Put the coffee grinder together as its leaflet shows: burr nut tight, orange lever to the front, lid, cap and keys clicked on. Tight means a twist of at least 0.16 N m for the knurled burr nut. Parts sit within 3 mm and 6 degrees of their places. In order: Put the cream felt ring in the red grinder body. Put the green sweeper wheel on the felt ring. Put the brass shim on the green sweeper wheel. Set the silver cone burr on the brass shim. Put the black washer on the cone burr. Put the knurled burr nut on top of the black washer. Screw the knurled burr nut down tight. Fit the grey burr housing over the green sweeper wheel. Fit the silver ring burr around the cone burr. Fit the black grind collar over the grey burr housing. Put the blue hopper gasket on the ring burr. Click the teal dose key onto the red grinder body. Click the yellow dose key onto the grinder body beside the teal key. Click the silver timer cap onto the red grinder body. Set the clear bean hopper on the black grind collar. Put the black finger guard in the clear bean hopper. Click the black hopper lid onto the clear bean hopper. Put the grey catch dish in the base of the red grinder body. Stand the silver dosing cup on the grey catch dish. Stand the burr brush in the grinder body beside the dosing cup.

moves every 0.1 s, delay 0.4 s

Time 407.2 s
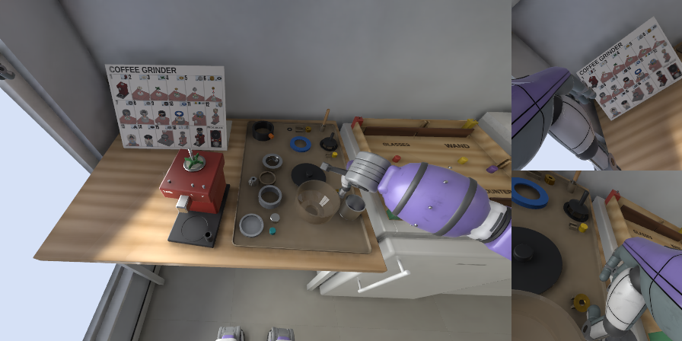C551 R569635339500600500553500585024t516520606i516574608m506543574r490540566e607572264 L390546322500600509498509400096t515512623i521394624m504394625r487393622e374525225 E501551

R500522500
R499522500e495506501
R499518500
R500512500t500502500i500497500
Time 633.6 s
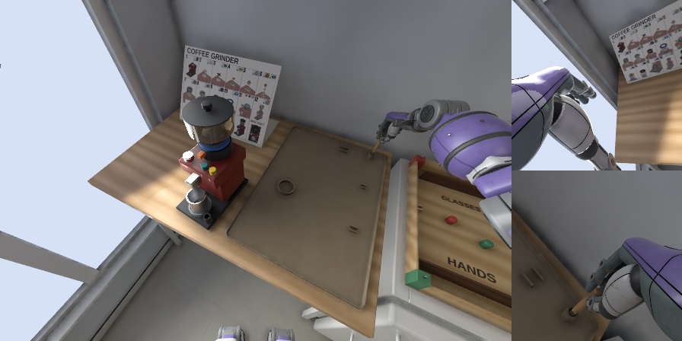C551 R610621381500600509511491599003t516538623i524557625m506556625r490540562e598567279 L389541320500599512498512401096t515512623i521394624m504394625r487393622e374525224 E501551

R452493471499486500500
R451494472500487501500
R451495472499488501500i498493497r500501499
R454496474499488501500
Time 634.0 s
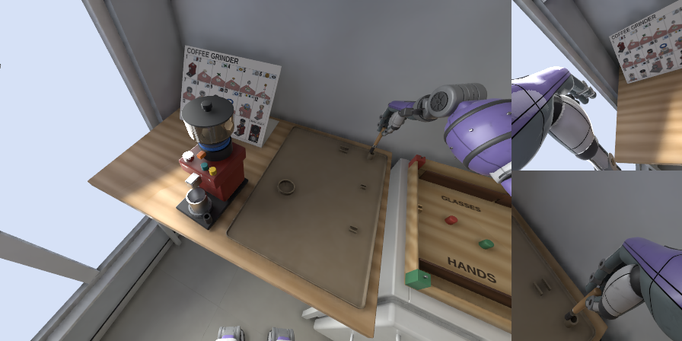C551 R600609375500600509498491600003t516538623i524556625m507556624r490540559e606565271 L389541320500599512498512401096t515512623i521394624m504394625r487393622e374525224 E501551

R453497474499488501500
R451497474499488501500
R450496474500488500500
R449496475500487500500
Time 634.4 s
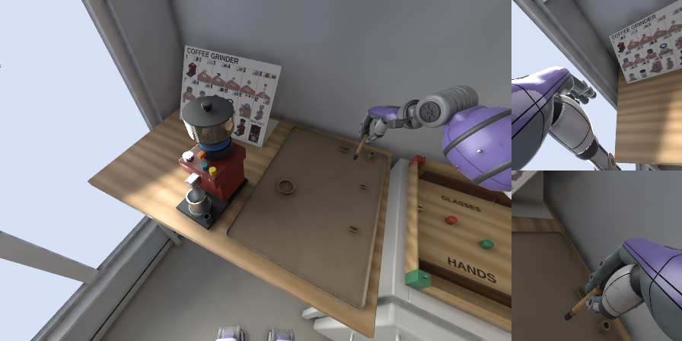C551 R582606364499600509482491598003t516538623i524556625m507556624r490542557e610566265 L389541320500599512498512401096t515512623i521394624m504394625r487393622e374525224 E501551

R452496476499488501500
R451494475499488501500e494504508
R452494475499487500500
R452495475500487500500
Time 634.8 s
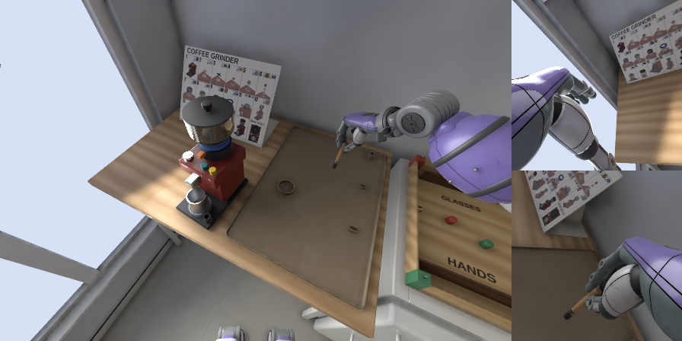C551 R561604353497600509465491593003t516538623i524556625m507556624r490542556e610567263 L389541320500599512498512401096t515512623i521394624m504394625r487393622e374525223 E501551

R452495477500488501500
R451496478500489501500
R450495480500489500500
R450494481499489500500
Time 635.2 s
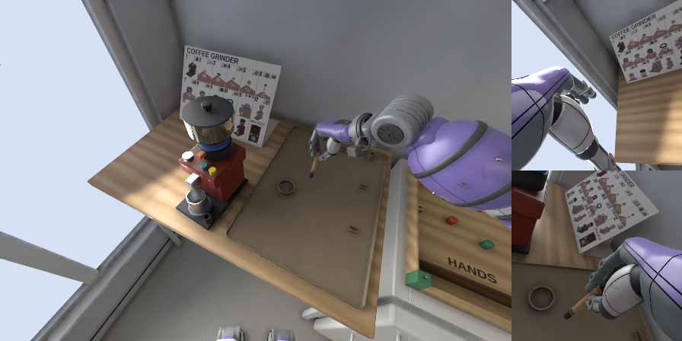C551 R538602340496600507447492584003t516538623i524556625m507556624r490542556e606570267 L389541320500599511498511401096t515512623i521394624m504394625r487393622e374525223 E501551

R450494482499489500500
R450495483500489500500
R450494484500488501500
R449493484500488501500
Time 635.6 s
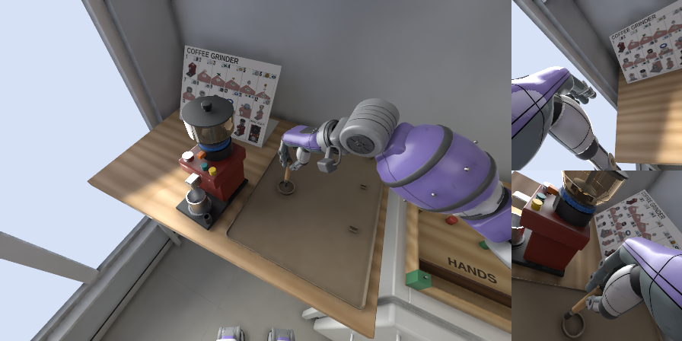C551 R519600332494600507435491576002t516538623i524556625m507555624r490542556e599574272 L389541320500599512498512401096t515512623i521394624m504394625r487393622e374525223 E501551

R448494485500488500500
R448495485500488500500
R451499485500487500500
R454504484500487501500
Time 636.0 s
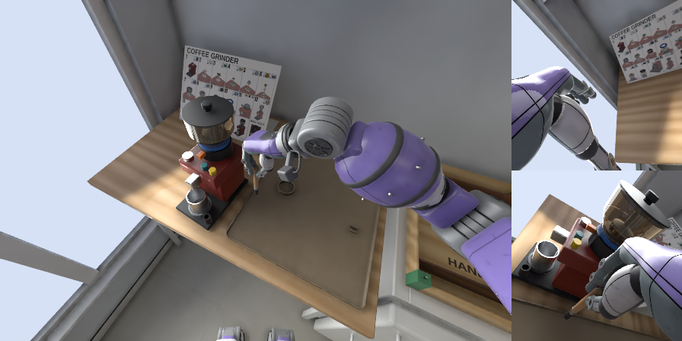C551 R495597324493600505422491562002t516538623i524556625m507555624r490542556e581578284 L389541320500599512498512401096t515512623i521394624m504394625r487393622e374525223 E501551

R465518487500488501500
R477530491500491501500
R490531496500495500500
R498523499
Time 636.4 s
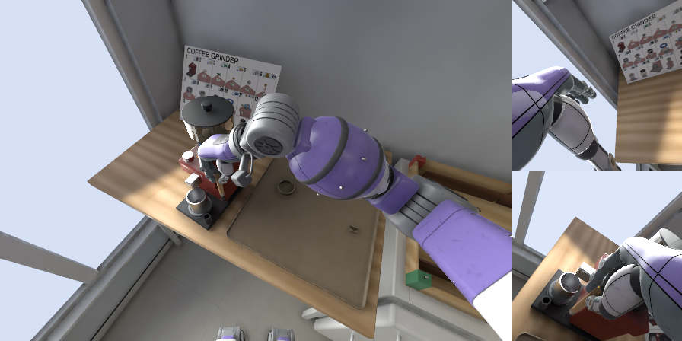C551 R473596317493600504412492546002t516538623i524556625m507555624r490542556e564579290 L389541320500599512498512401096t515512623i521394624m504394625r487393622e374525223 E501551

R501513500
R501506500
hold
hold
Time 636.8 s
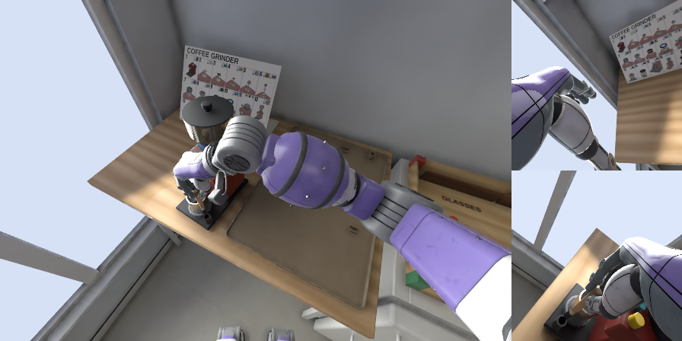C551 R465606314492600503407492536002t516538623i524556625m507555624r490542556e561583289 L389541320500599511498511401096t515512623i521394624m504394625r487393622e374525223 E501551

hold
R500501501
R500502502
R500503502
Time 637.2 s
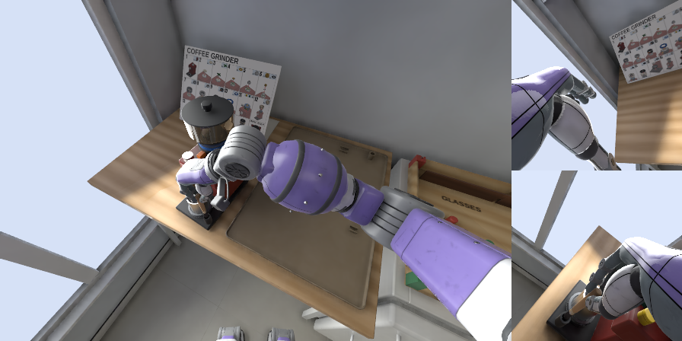C551 R465609314492600503407492536002t516538623i524556625m507555624r490542556e561584287 L389541320500599512498512401096t515512623i521394624m504394625r487393622e374525223 E501551

R499504501
R499505500
R499506500
R500506500
R500506500
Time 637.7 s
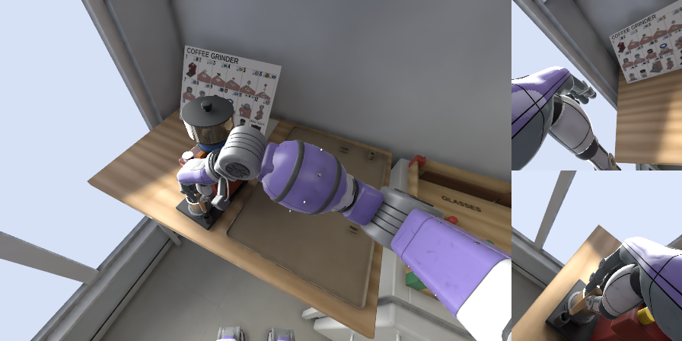C551 R465611315492600503407492536002t516538623i524556625m507555624r490542556e561584287 L389541320500599512498512401096t515512623i521394624m504394625r487393622e374525223 E501551

R500506501
R500507501
R500506500t500511496m499495498r500501500
R501505499
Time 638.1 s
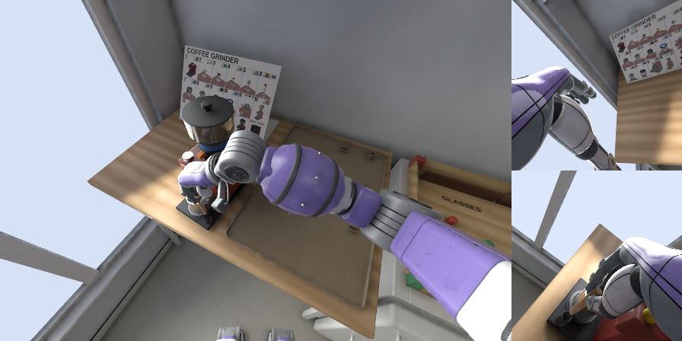C551 R465613315492600503407492536002t516538623i524556625m507555624r490542556e561585286 L389541320500599512498512401096t515512623i521394624m504394625r487393622e374525223 E501551

R501505499
R500506499
R499506500
R499506500
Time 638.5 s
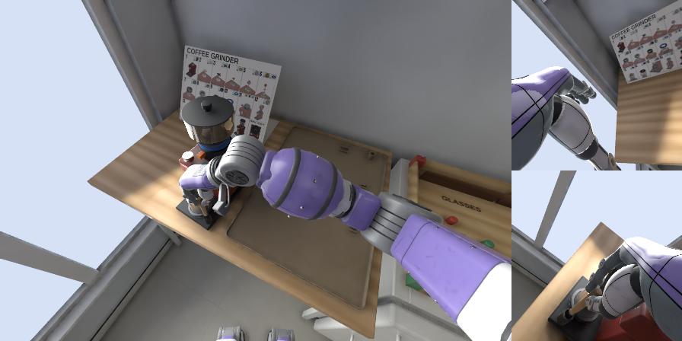C551 R465615315492600503407492536002t516538623i524556625m506555624r490543556e561586286 L389541320500599512498512401096t515512623i521394624m504394625r487393622e374525223 E501551

R500505499
R501505499
R501504500
R500502500
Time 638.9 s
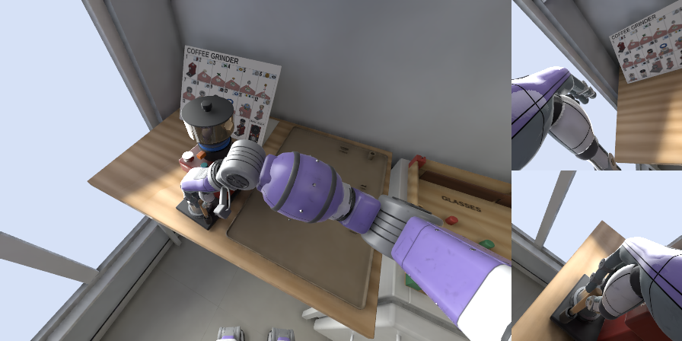C551 R465618315492600503407491536002t516538623i524556625m506555624r490543556e561587285 L389541320500599512498512401096t515512623i521394624m504394625r487393622e374525223 E501551

hold
hold
Rt500505499i499496499m500498499
Rt500499500i500499500m500499500
